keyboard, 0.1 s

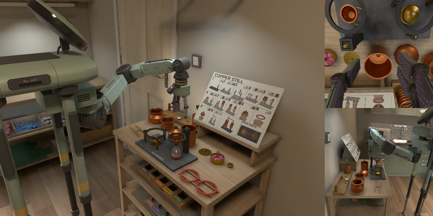R 95 487 1153, 1 100 0, -59 0 81, 62. Base. Camera 715, 0 38 93, 100 0 0

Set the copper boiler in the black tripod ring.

> a8 f5 w21 e1 z36
